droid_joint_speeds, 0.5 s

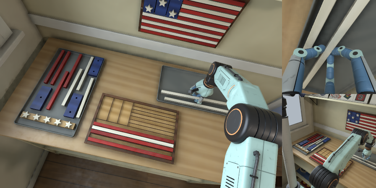R joints 7 63 59 0 54 -6, 651 -85 861, 0 0 -100, 100 -3 0, 12, tips 0 -18 146, 9 9 142, -8 9 143. Torso joints 320. Base. Camera 194 257 1647, 47 -3 -88, 13 -99 10

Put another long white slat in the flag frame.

[0.00, -0.04, 0.01, 0.00, 0.03, 0.00, 1.00, 0.000, 0.000, 0.000, 0.004, 0.003, 0.005, -0.003, 0.003, 0.004, 0.000, 0.000, 0.000, 0.000]
